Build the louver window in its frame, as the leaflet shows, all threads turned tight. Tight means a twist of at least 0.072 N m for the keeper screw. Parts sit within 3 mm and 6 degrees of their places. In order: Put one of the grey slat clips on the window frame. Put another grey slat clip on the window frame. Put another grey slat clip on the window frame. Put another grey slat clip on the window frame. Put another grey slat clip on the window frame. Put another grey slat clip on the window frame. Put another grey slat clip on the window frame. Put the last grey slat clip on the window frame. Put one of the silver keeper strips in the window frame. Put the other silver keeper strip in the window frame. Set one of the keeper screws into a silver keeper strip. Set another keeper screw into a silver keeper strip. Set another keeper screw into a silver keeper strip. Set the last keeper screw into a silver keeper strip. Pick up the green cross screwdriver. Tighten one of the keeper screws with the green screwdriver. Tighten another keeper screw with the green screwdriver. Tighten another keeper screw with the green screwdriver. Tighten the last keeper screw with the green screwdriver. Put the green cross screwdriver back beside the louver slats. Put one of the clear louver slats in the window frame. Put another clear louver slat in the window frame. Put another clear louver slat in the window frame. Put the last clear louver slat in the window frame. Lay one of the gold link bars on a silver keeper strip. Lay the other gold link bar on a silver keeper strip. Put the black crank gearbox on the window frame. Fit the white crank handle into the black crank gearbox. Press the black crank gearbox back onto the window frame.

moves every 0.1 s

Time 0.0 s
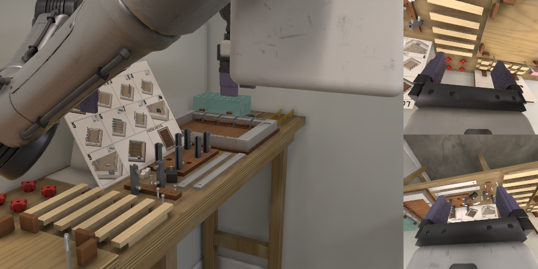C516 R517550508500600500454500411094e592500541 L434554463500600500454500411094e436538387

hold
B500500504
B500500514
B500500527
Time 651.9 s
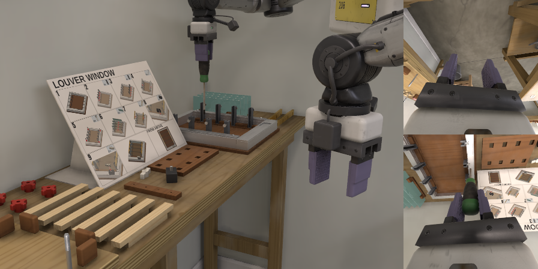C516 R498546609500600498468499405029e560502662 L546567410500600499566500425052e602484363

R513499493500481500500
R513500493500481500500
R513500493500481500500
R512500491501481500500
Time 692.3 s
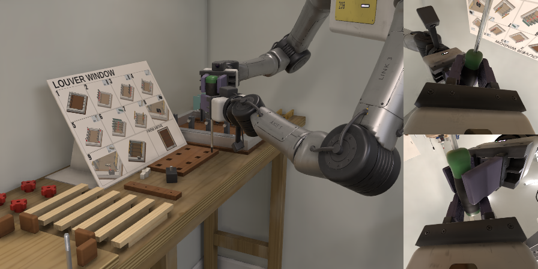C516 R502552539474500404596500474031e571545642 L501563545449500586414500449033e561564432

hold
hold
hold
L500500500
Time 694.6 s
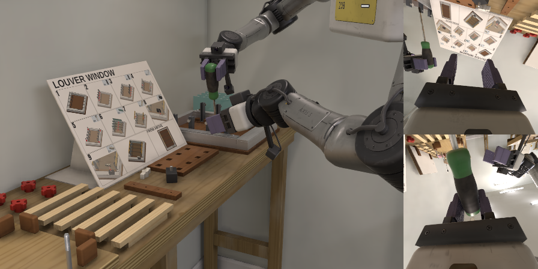C516 R502547553471529409595500470031e562514659 L506568507433537565434511426052e565549400

R506496536515503495500 L496504473492491489500
R510500542515502494500 L497504473493491490500
R514504548514501494500 L498505473493491490500
R517507550513501494500 L498504473492491489500
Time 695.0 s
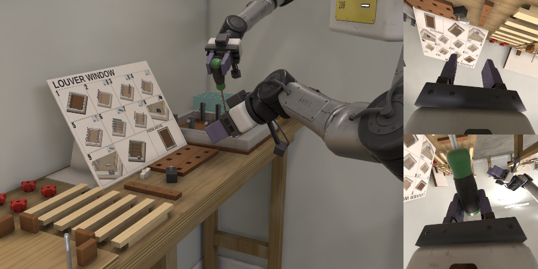C516 R507548573471553420594499466031e567491665 L504570494433556549448512415052e563543395

R517508551512502495500 L497503472492491489500e494485489
R518509550512502495500e520455502 L498503471493491490500
R519510550513501495500 L499503470493491490500
R518509550513501495500 L499504471492491489500
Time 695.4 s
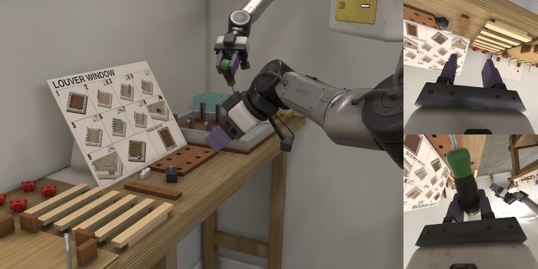C516 R514551594474568432593499463031e576472667 L504571481437571533462509408052e562537390

R517508552512502495500 L499503471492491489500
R515508552512502495500 L500504472493491490500
R516508551513501494500 L502504471494490490500
R517508552513501494500 L504503471495489489500e501487490
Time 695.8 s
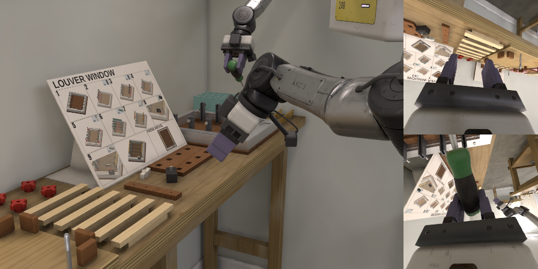C516 R521555617478581446592498461031e583459665 L504573469446582518476505403052e562532386

R518508553513502495500 L506501470496489490500
R518509552512502495500 L510500469497489490500
R517510551513502495500e500485495 L515500468498488490500
R516513550513502495500 L516499469500487491500
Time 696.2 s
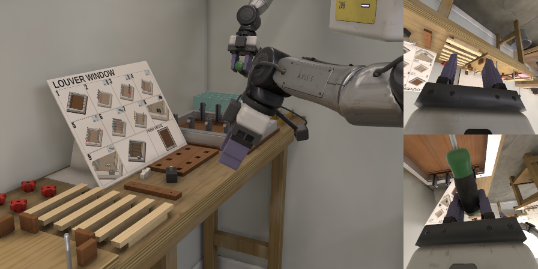C516 R529559639483591462591499457031e586452663 L509573455457590506494504400052e566526381

R516517548513501494500 L517498471501487492500
R514523545512501494500 L520497472502487493500
R511528543512502494500 L522497472502487493500
R508535539512502495500e477517504 L522497473502487493500
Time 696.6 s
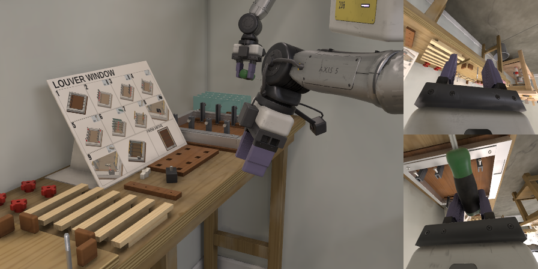C516 R534569658490597479589499455031e582453663 L518571443466594501514506401052e575519374

R506540534511501495500 L521496474502487493500
R505543530510501495500 L521495474502487492500
R506544526509501496500 L522495473502487492500
R505541519507501497500 L522496473502487492500
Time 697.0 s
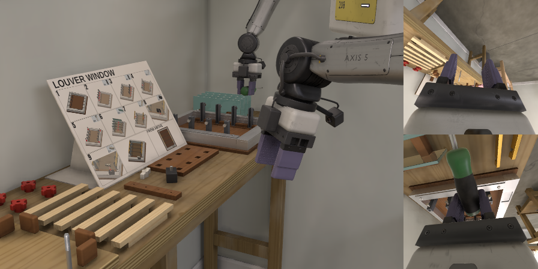C516 R537587670497600492589499454031e574466666 L527569432476597499533507406052e584509369

R503538512505501498500 L522497474502488492500
R501534507 L522498474502488492500
R501531503 L521498474502488493500
R500525502501500500500 L520498475501488493500
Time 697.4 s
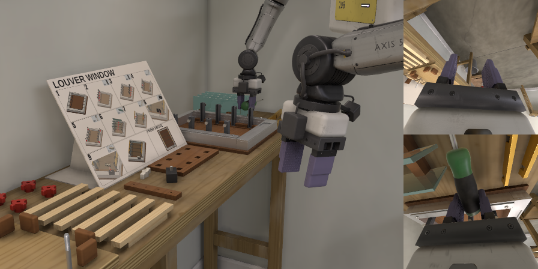C516 R537599673498600495589500454031e573479667 L536568422486599499548505413052e593498365

R500520503 L517497478501489493500
R499514503 L515497481501491494500
R500510501 L514497484501492495500
R500505500 L513498487501494496500
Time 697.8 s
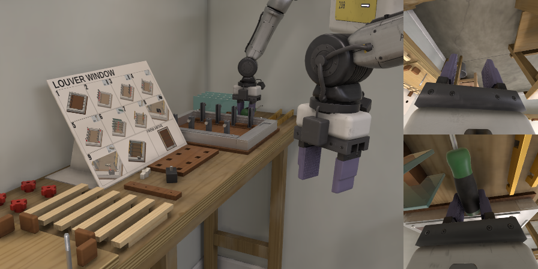C516 R537607674498600495589500454031e573486667 L543567413496600499562502421052e600489364

L510499489501495496500
L507500491500496497500
L505500494500497498500
hold
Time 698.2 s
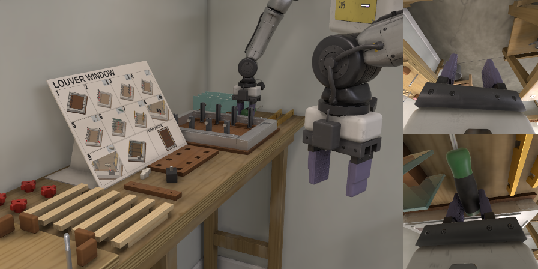C516 R537607674498600496589500454031e573487667 L546567410500600499566500425052e602484363

R500500500
hold
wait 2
R499500501
hold
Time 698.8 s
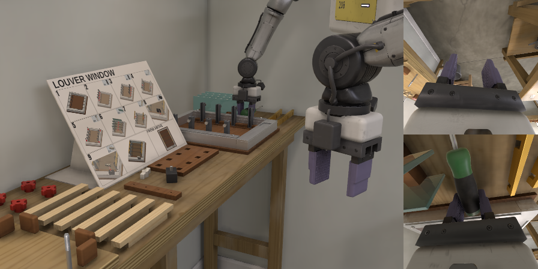C516 R537607674498600496589500454031e573487667 L546567410500600499566500425052e602484363

R499502500
R499504500
R500504500
R500504500
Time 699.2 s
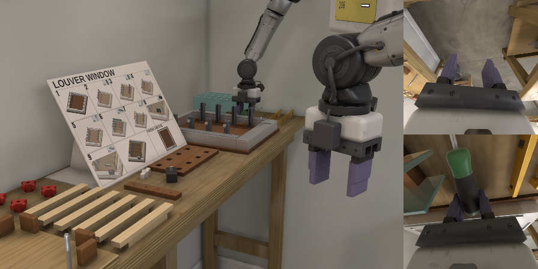C516 R537608674498600496589500454031e573488666 L546567410500600499566500425052e602484363

R500504500
R500504500
R500504501
R500504501
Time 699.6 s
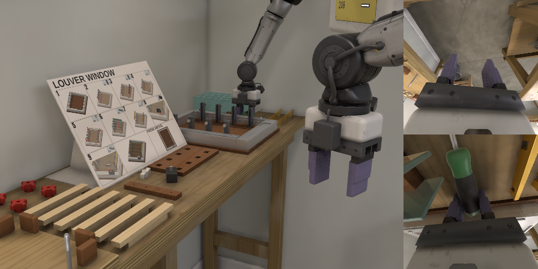C516 R537610674498600496589500454031e573490666 L546567410500600499566500425052e602484363

R500503500
R500503500
R500504500
R500504500
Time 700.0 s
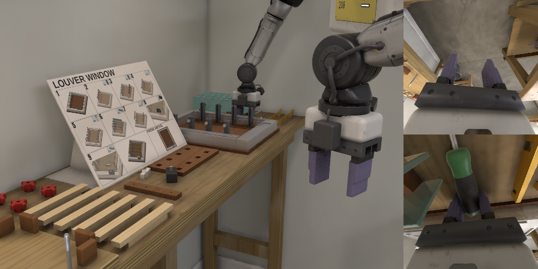C516 R537612674498600495589500454031e573492666 L546567410500600499566500425052e602484363

R500504500
hold
hold
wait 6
R500500500500500500514
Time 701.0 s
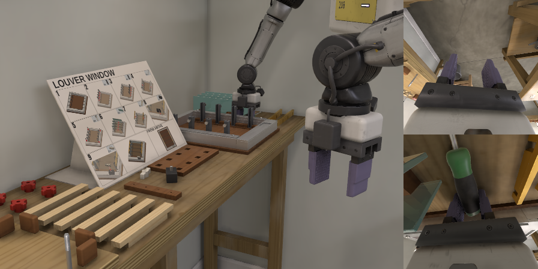C516 R537613674498600496589500454031e573493666 L546567410500600499566500425052e602484363

R500500500500500500512
hold
hold
hold
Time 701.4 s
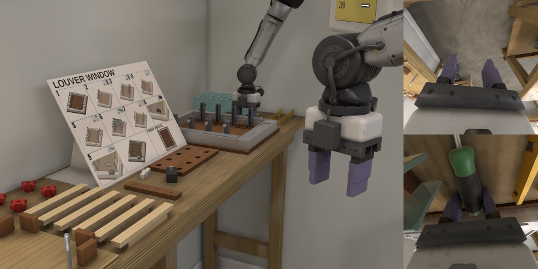C516 R537613674498600496589500454043e573493666 L546567410500600499566500425052e602484363

hold
hold
hold
R500494500
R500488500
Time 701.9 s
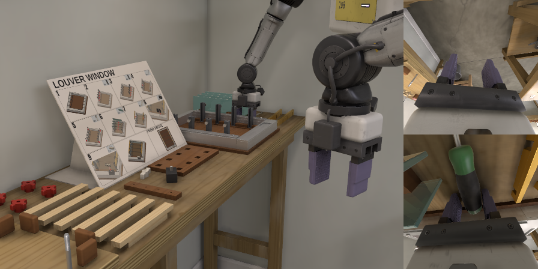C516 R537611674498600496589500454043e573492666 L546567410500600499566499425052e602484363

R499479501
R500472500500501500500
R499464500501504499500
R498460500502508498500
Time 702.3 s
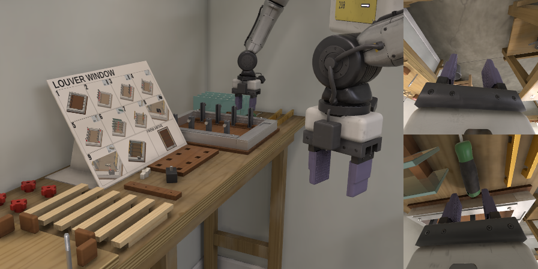C516 R537600674498600497587500452043e573481667 L546567410500600499566500425052e602484363

R497463502503512498500
R498471504502515498503
R497482505501517499500
R496490507500518500497
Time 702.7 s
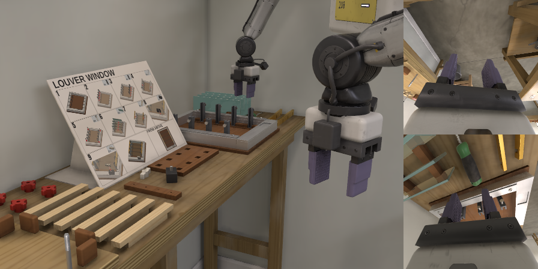C516 R535587676500600500573500432043e572469666 L546567410500600499566500425052e602484363

R496495508500518500500
R495496508500518500496
R495497507500518500500
R495497508500517500500
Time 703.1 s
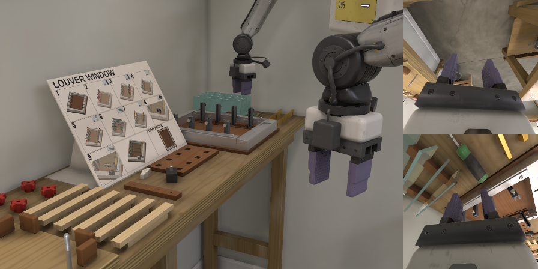C516 R533585679500600500552500415040e572469666 L546567410500600499566500425052e602484363

R495496508500517500500
R495496508500518500500
R495496508500518500500
R495497507500518500497
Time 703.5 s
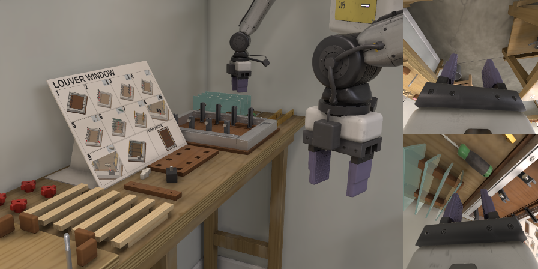C516 R531584682500600500528500404040e572469666 L546567410500600499566500425052e602484363

R495497507500518500500
R495497508500518500496
R494497508500517500500
R494497508500517500500
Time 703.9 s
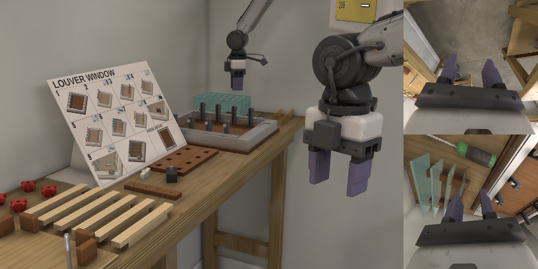C516 R529583686500600500502500400036e572470666 L546567410500600499566500425052e602484363

R495497508500518500500
R495497508500518500500
R494497507500517500500
R494497507500516500497
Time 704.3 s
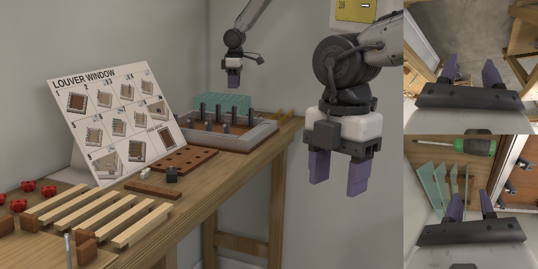C516 R526581689500600500476500403036e572471666 L546567410500600499566500425052e602484363

R496497506500515500500
R497497506500514500500
R497498505500511500500
R497498504500508500496
